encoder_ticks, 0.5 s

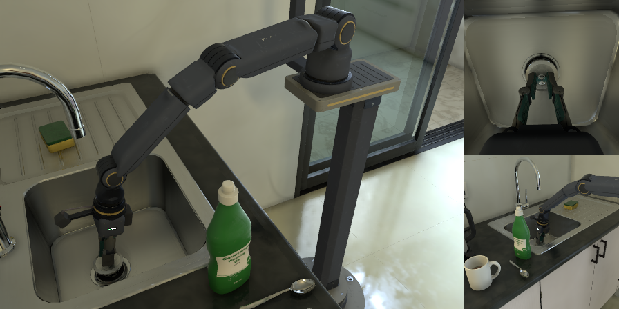R joints -12 86 -13 45 16 38 1, 724 72 734, 22 0 -98, 0 -100 0, 19. Camera 742 759 1473, -35 -72 -59, -90 44 -1
1909,3029,1903,2555,2232,2478,2057,19

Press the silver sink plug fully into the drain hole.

1913,3089,1900,2485,2230,2486,2070,0
